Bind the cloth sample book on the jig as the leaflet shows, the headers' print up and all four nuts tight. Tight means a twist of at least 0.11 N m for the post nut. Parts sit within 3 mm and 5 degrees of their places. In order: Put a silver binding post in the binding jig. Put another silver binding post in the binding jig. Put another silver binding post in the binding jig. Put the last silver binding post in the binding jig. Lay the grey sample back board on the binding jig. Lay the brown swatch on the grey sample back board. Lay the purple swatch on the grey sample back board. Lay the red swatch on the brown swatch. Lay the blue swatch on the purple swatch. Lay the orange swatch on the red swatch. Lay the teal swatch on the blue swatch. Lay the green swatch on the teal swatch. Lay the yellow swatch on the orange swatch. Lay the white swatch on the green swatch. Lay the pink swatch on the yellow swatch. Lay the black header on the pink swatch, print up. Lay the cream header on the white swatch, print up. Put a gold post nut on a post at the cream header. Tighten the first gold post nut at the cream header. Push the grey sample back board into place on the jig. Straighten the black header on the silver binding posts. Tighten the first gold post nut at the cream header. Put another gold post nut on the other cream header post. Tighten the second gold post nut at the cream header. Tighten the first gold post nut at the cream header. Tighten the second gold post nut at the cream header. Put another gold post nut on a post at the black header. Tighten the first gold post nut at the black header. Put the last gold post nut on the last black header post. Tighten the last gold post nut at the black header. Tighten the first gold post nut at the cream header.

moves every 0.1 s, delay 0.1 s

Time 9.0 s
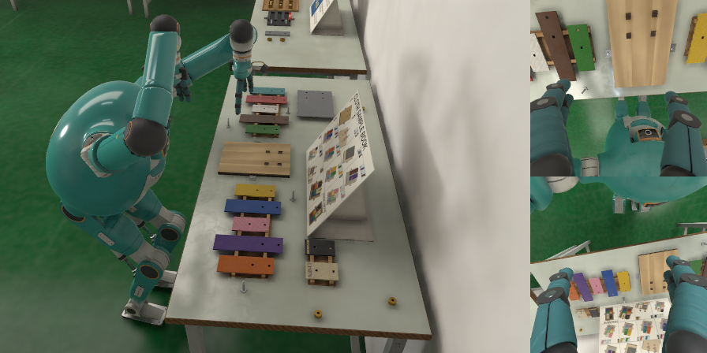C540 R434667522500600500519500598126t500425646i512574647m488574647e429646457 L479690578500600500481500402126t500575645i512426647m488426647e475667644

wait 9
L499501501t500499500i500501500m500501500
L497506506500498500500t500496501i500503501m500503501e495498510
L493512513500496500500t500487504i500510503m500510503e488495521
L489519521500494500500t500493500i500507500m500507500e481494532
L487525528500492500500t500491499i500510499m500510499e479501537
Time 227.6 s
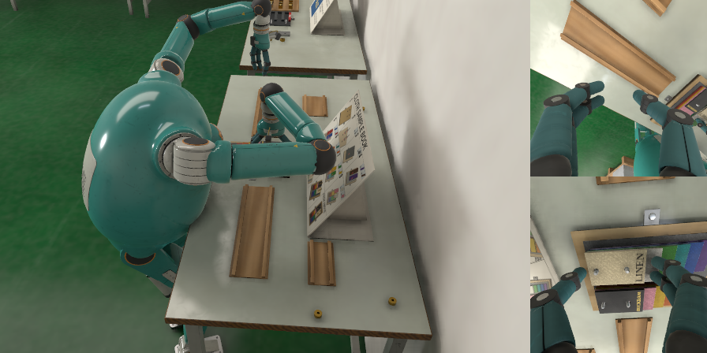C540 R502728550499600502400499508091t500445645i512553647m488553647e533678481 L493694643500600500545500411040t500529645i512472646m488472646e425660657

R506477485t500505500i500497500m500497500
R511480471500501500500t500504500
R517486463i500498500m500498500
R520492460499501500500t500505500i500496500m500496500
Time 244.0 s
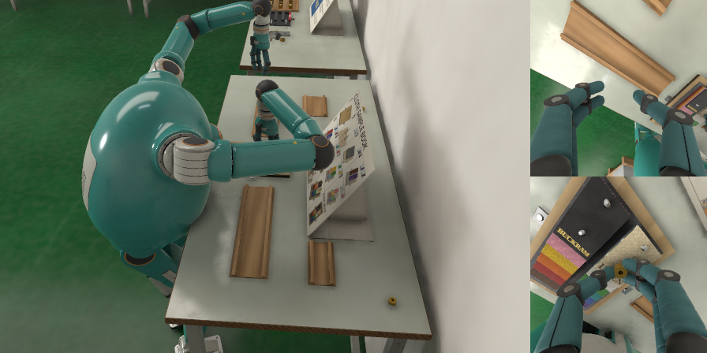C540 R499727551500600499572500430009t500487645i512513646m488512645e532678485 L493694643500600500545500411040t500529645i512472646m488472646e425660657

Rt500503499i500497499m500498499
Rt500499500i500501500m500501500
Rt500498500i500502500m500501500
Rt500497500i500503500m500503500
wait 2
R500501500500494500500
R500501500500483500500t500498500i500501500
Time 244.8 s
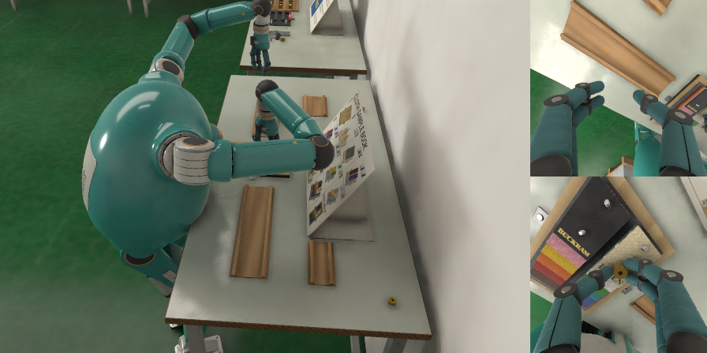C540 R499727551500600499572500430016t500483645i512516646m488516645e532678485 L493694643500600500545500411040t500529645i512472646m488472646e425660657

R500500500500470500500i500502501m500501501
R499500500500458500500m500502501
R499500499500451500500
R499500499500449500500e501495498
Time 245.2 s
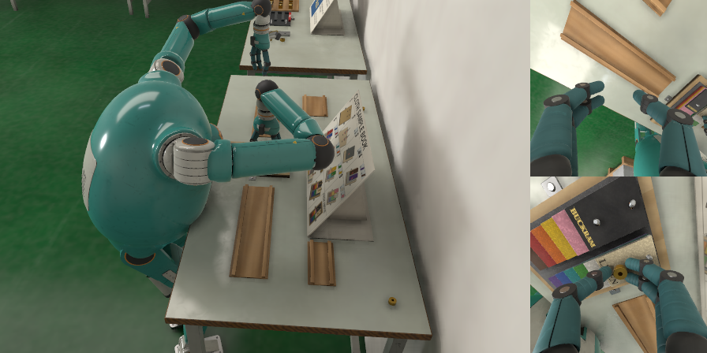C540 R499727551500600499594500467019t500482645i512518646m488517646e532678485 L493694643500600500545500411040t500529645i512472646m488472646e425660657

R500500499500450500500t500499501
R500500499500450500500
R500500499500449500500
R501500499500449500500
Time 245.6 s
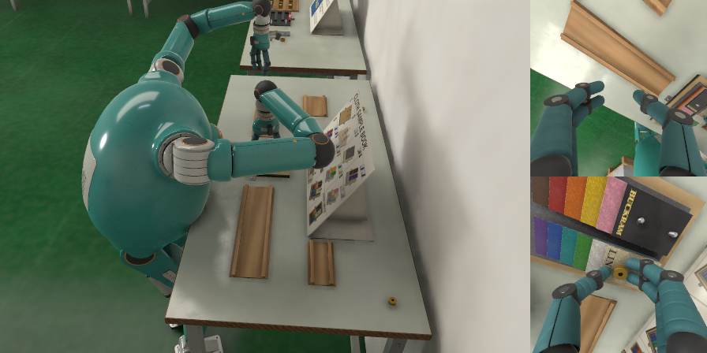C540 R498727551501600500591499542020t500481646i512518647m488518646e532676485 L493694643500600500545500411040t500529645i512472646m488472646e425660657

R501500499500449500500
R501499499500450500500
R501499499500449500500
R501500499500449500500
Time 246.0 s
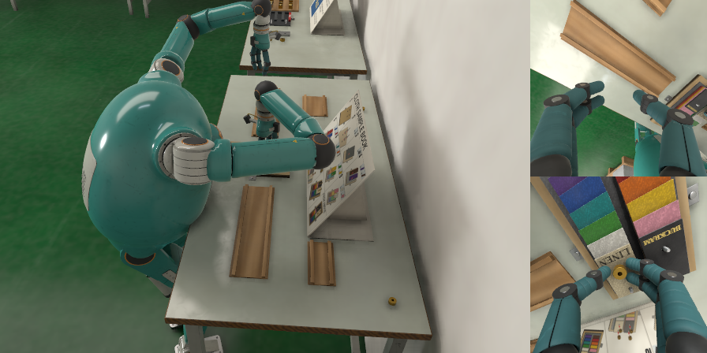C540 R499727550501600500536499593020t500480646i512518647m488518646e533676484 L493694643500600500545500411040t500529645i512472646m488472646e425660657

R501500500500450500500
R501500500500450500500e500495499
R501500500500449500500
R501500500500449500500
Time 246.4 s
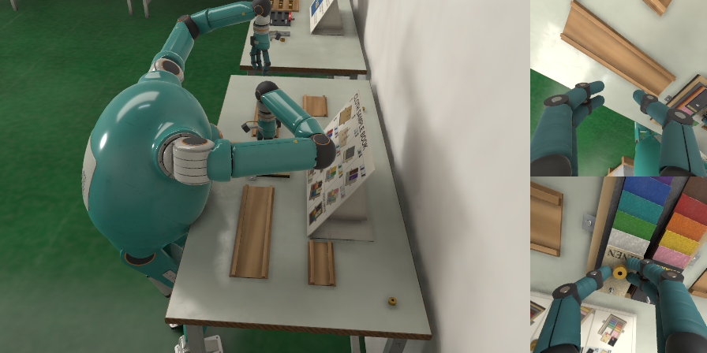C540 R499727550500600501461499592020t500480646i512518647m488518646e533675483 L493694643500600500545500411040t500529645i512472646m488472646e425660657

R501500500499450500500
R501499501500450500500
R500500501500449500500
R500501500500449500500
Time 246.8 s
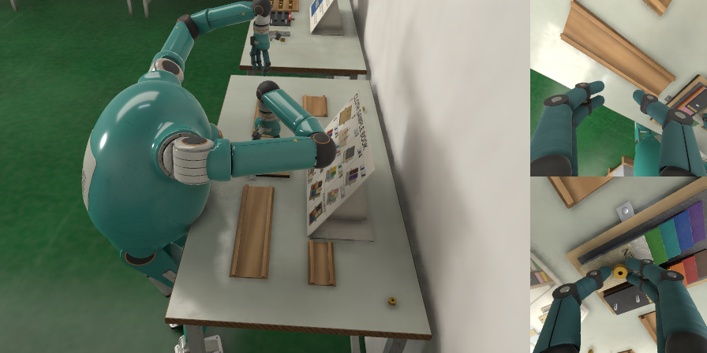C540 R500727550500600501408499538020t500480646i512518647m488518646e533674483 L493694643500600500545500411040t500529645i512472646m488472646e425660657

R500500501500449500500
R501500501500450500500
R500500501500450500500
R499500501500449500500e500496502
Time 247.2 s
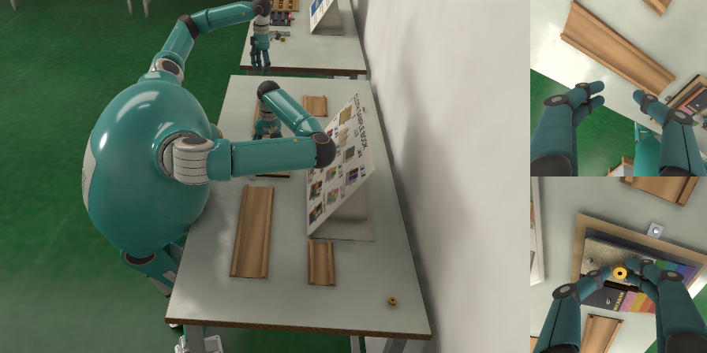C540 R500727551499600500407499463020t500480646i512518647m488518646e533674483 L493694643500600500545500411040t500529645i512472646m488472646e425660657

R499499501500449500500
R500499501500449500500
R499500501501449500500
R499500500501450500500
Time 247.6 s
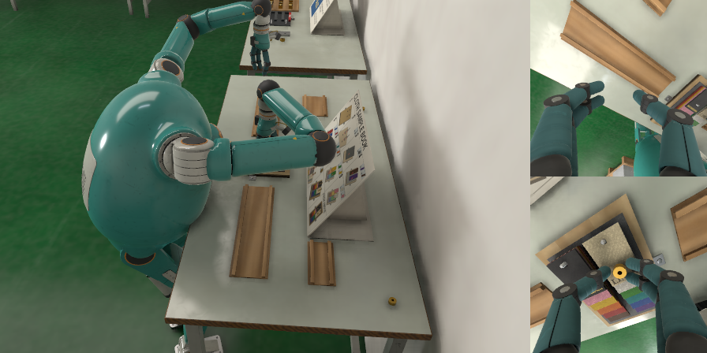C540 R499727551499600499459499409020t500480646i512518647m488518646e533673484 L493694643500600500545500411040t500529645i512472646m488472646e425660657

R499500500500456500500
R499500500500466500500
R499500500500479500500
R500500500
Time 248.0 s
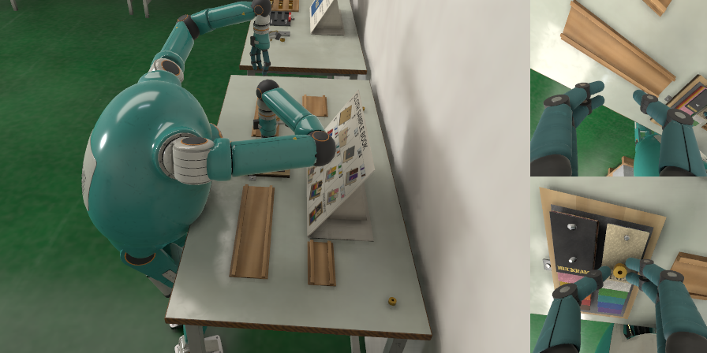C540 R499726551499600499523500403020t500480646i512518647m488518646e532674484 L493694643500600500545500411040t500529645i512472646m488472646e425660657

hold
hold
Rt500502500i500499500
Rt500506500i500495500m500496501
hold
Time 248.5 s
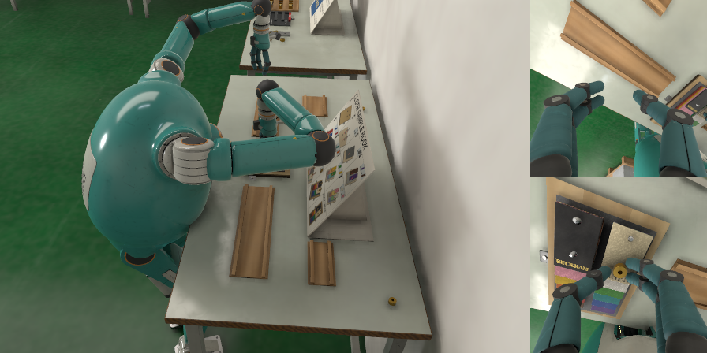C540 R499726551499600499530500405019t500481646i512518647m488518646e532674485 L493694643500600500545500411040t500529645i512472646m488472646e425660657

Ri500495500m500495500
Rt500503499i500498499m500498499
Rt500506497i500496498m500496498
Rt500509496i500494498m500495498
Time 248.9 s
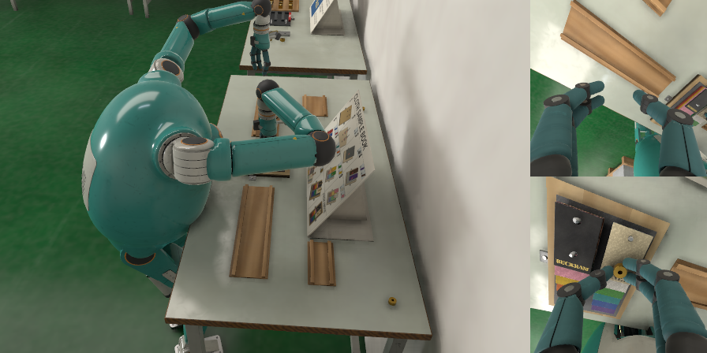C540 R499726551499600499530500405012t500485646i512514647m488514647e532674485 L493694643500600500545500411040t500529645i512472646m488472646e425660657

Rt500509496i500494498m500495498
Ri500493498m500495498
Rt500509496i500492497m500494497
Rm500494498
Rt500510496
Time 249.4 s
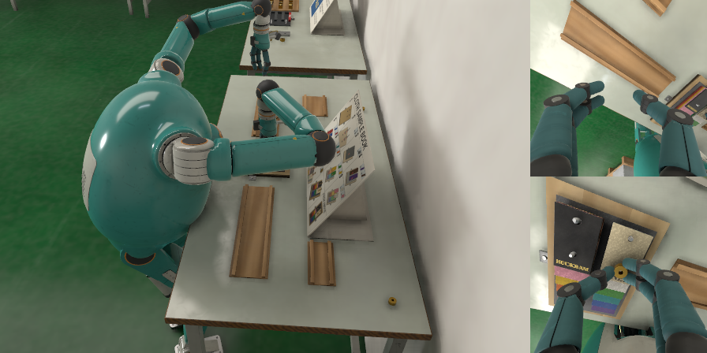C540 R499727551499600499530500404009t500487645i512513646m488513646e532674485 L493694643500600500545500411040t500529645i512472646m488472646e425660657

R500499500500506500500i500492497
R501499500500517500500
R501500499500530500500e501497499
R501500499500542500500e501497498
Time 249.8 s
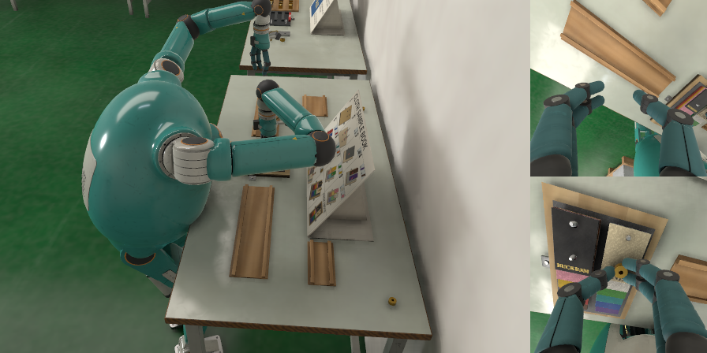C540 R499727551499600499518500402009t500487645i512513646m488513646e532674484 L493694643500600500545500411040t500529645i512472646m488472646e425660657

R501499499500548500500
R501499499500550500500
R501500499500551500500
R500500499500551500500
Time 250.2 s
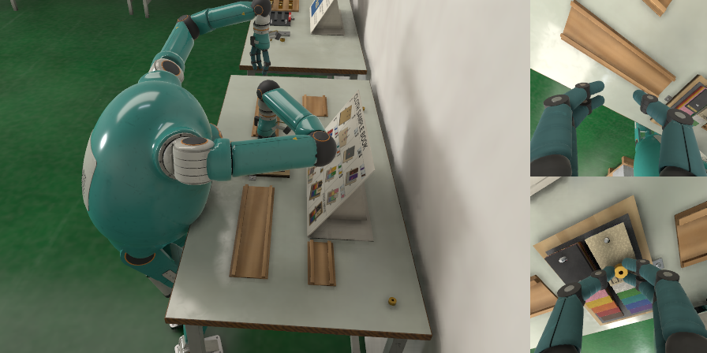C540 R499727551499600500451500413009t500487645i512513646m488513646e533673484 L493694643500600500545500411040t500529645i512472646m488472646e425660657

R500500499500550500500
R500500499500550500500
R500500499500550500500
R500500499500551500500e500498499
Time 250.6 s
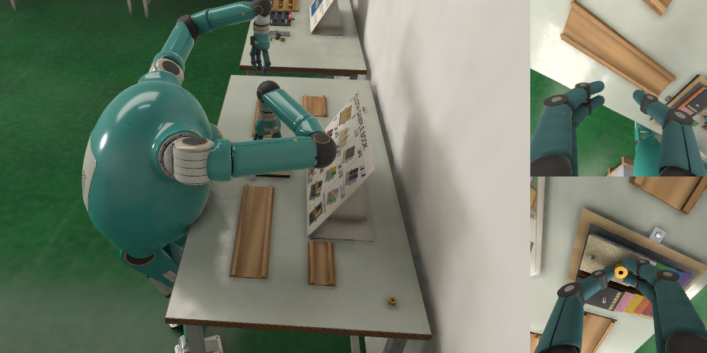C540 R500727551500600501404500471009t500487645i512513646m488513646e533674483 L493694643500600500545500411040t500529645i512472646m488472646e425660657

R499500499500551500500e500497500
R498500498500550500500
R498500499500550501500
R499500499500551501500
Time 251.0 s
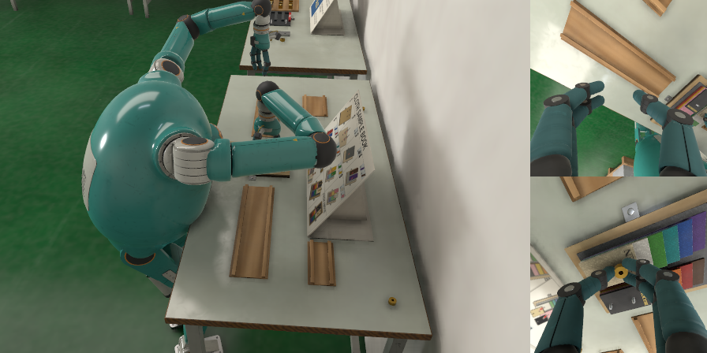C540 R499727550500600501411500546009t500487645i512513646m488513646e533674483 L493694643500600500545500411040t500529645i512472646m488472646e425660657

R499500499500551500500
R499500500499550500500
R499500500500550500500
R499500500500551500500
